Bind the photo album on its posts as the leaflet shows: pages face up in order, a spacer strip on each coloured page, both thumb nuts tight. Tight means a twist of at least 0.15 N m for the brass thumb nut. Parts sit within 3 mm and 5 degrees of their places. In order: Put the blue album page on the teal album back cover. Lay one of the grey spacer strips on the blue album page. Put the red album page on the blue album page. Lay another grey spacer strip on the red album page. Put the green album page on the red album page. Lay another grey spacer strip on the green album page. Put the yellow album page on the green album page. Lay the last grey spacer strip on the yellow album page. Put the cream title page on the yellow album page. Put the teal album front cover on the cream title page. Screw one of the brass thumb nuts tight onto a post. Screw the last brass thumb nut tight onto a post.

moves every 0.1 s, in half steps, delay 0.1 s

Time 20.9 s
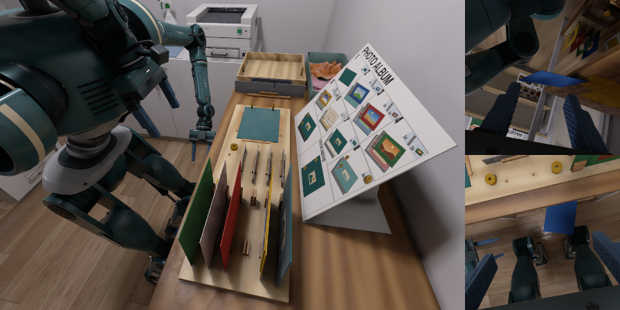C545 R459576354528596494480500402108e438478297 L463665402489563423599512495050e461570488

L516532426496476528500
L516532428498476528500
L517532432497474530500
L517528442499470534500
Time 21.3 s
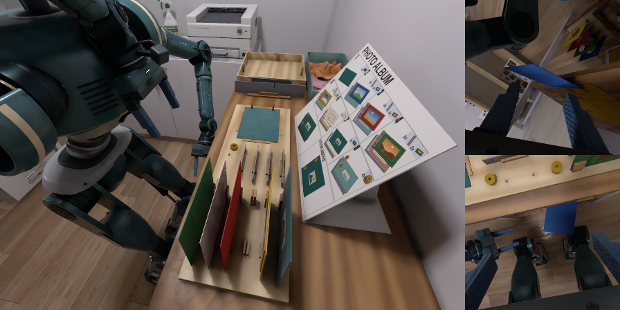C545 R459576354528596494480500402108e438478297 L466672386490558419594532512050e466583479

L516524452500468536500
L515520458502466539500
L512518459502466539500
L512516461502466539500
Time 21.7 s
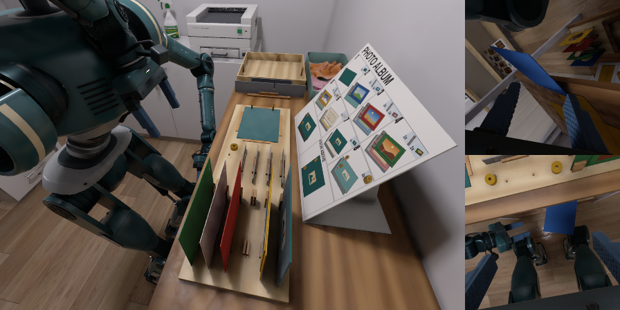C545 R459576354528596494480500402108e438478297 L470677375494556417577555532050e468592471

L512518463502466541500
L512518463502466541500
L512518463502466539500
L512516463502466539500
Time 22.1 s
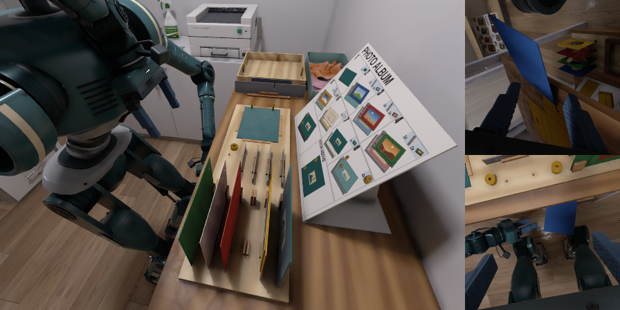C545 R459576354528596494480500402108e438478297 L472681367498556417547574548050e468597465

L512518463502468539500
L512516465502470537500
L509514469503474531500
L506510477502480523500
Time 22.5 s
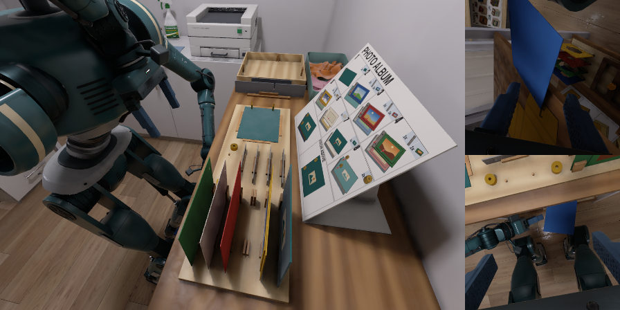C545 R459576354528596494480500402108e438478297 L474685359501557418512582557050e469602458

L502508486500488514500
L499504496499494506500
hold
hold
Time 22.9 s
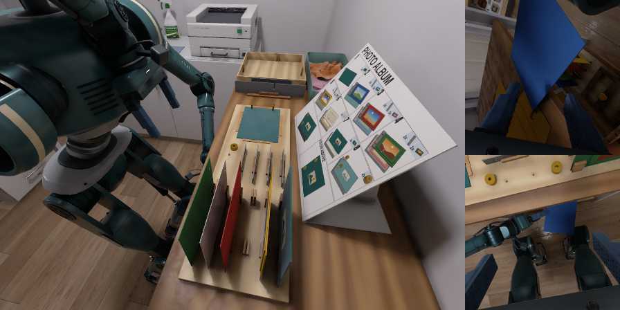C545 R459576354528596494480500402108e438478297 L475686355503558418497582557050e468604455

hold
hold
L502500498501498504500
L503502494501494508500
L504506488500488514500
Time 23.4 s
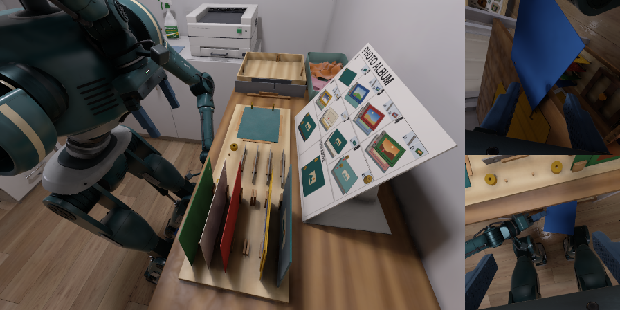C545 R459576354528596494480500402108e438478297 L475686355503558419495581558050e468604455

L504512486501484520500
L506512485500480524500
L508510485501482522500
L505512483499486516500
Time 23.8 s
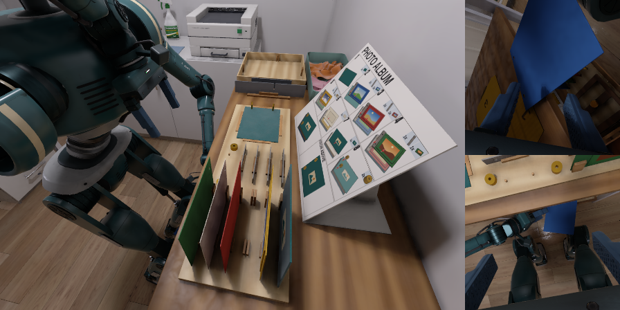C545 R459576354528596494480500402108e438478297 L476688353504558419478580556050e468605452

L505512481500492510500
L501514478501496506500
L504514476
L501516480
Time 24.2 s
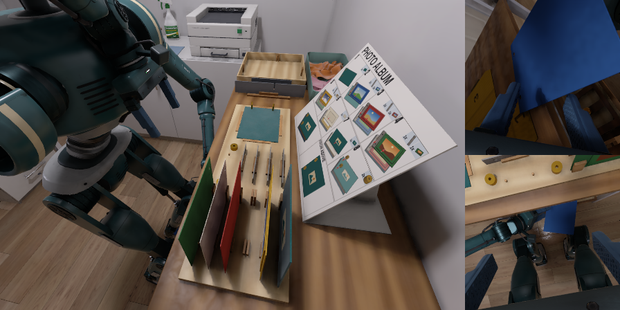C545 R459576354528596494480500402108e438478297 L477690348504559419467577554050e469607447

L502512484
L502508490
hold
hold
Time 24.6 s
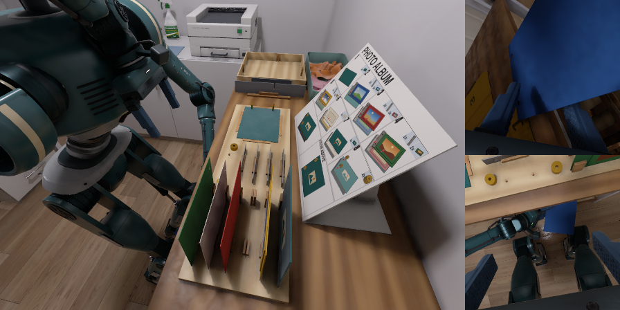C545 R459576354528596494480500402108e438478297 L477693345504559419467577555050e469609443

L500500500500500500497
hold
L500500500500500500497
hold
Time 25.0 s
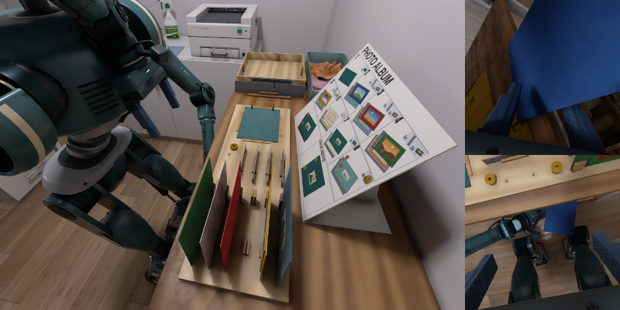C545 R459576354528596494480500402108e438478297 L477693345504559419467577555047e469609443

L500500500500500500497
hold
L500500500500500500497
hold
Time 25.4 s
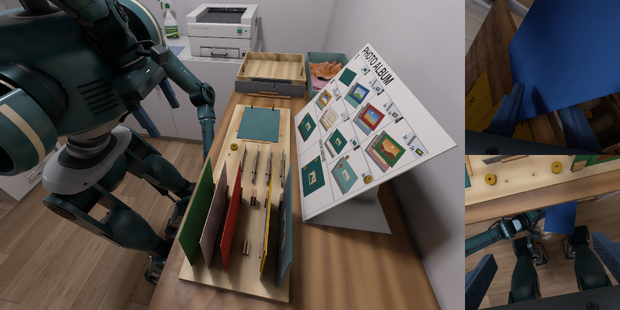C545 R459576354528596494480500402108e438478297 L477693345504559419467577555041e469609443

L500500500500500500497
hold
L500500500500500500497
hold
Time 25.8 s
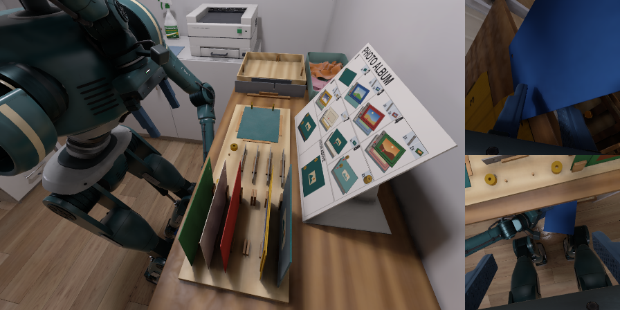C545 R459576354528596494480500402108e438478297 L477693345504559419467577555035e469609443

L500500500500500500497
hold
L500500500500500500497
hold
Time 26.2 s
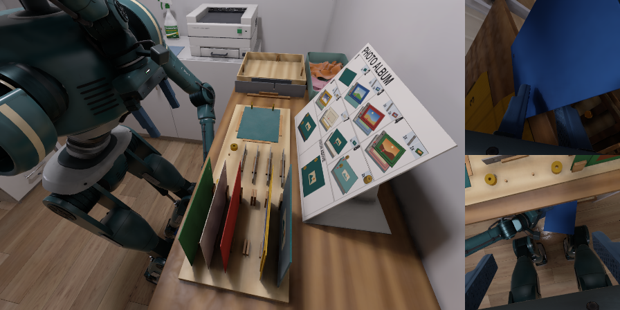C545 R459576354528596494480500402108e438478297 L477693345504559419467577555029e469609443

L500500500500500500497
hold
L500500500500500500497
hold
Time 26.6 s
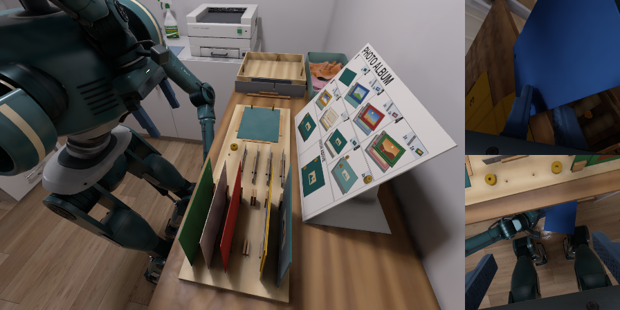C545 R459576354528596494480500402108e438478297 L477693345504559419467577555023e469609443

L500500500500500500497
hold
L500500500500500500497
hold
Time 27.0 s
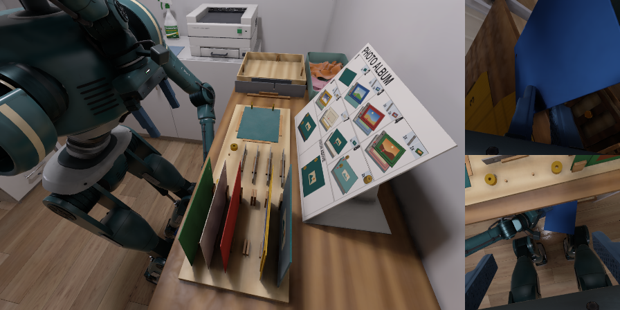C545 R459576354528596494480500402108e438478297 L477693345504559419467577555017e469609443

L500500500500500500497
hold
L500502502
hold
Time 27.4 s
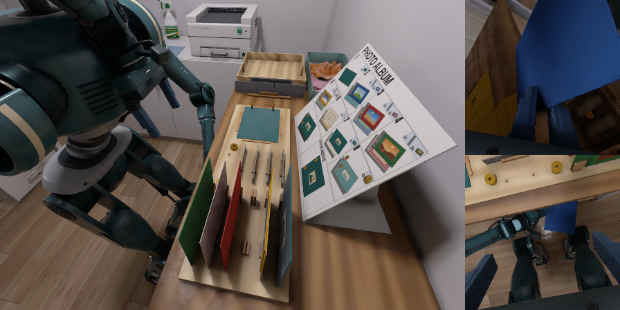C545 R459576354528596494480500402108e438478297 L477693345505558419467578554014e469609443

hold
L500490500502500500497
L500476498502500500497
L501468496500500500497
L499464494498500500497
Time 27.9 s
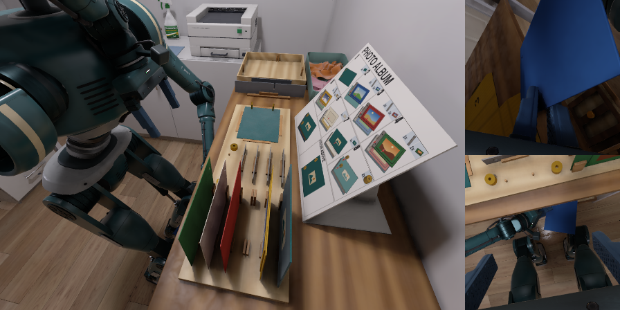C545 R459576354528596494480500402108e438478297 L477690345505559419467577554011e469608444

L494458499490498498500
L489450506482496497497
L486446512477494494500
L486446512475492494500e457502542
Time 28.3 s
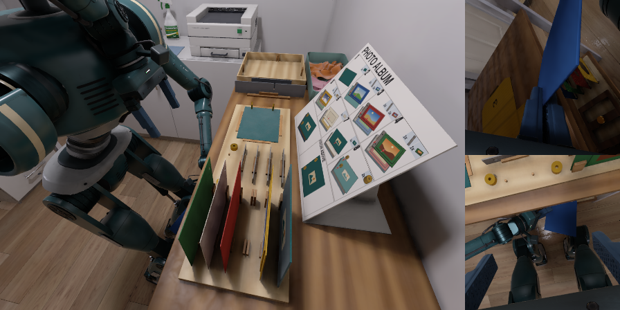C545 R459576354528596494480500402108e438478297 L476680345507551414468582546003e465608451

L488458510479494495500e467500531
L493470505485496496500e477500519
L494486501e487502508
Le495500503
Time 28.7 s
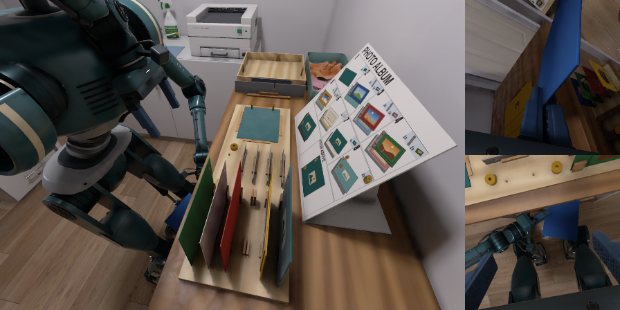C545 R459576354528596494480500402108e438478297 L474672347512539409469589534003e458608458

L500500500
hold
L500500502
L497498506499498506500
L494496509500498514500
L489492519500498524500
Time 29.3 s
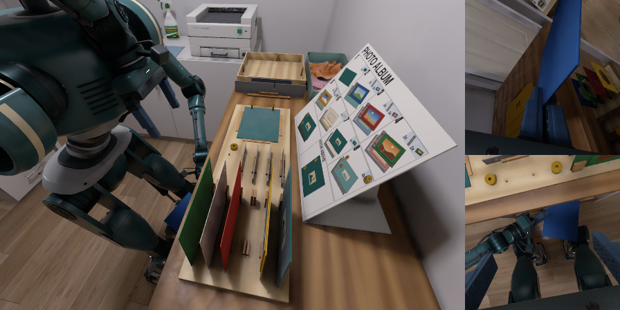C545 R459576354528596494480500402108e438478297 L473672347512539409468589533003e457608458

L486488526501496535500
L483488532501494543500
L481488533501494547500
L481484533500496549500
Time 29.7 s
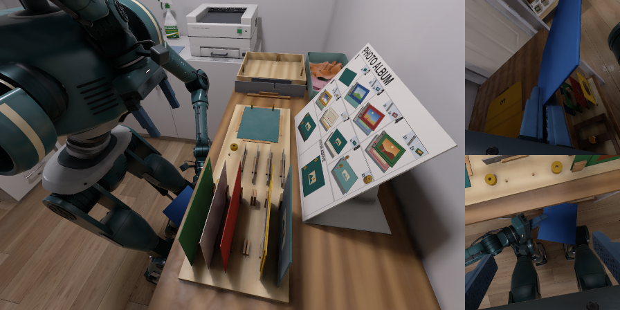C545 R459576354528596494480500402108e438478297 L471670352506541409447578532003e463602462

L479480533500496549500
L481482533503496547500
L482484538503494547500e546452503
L486482550504492541500e536448514
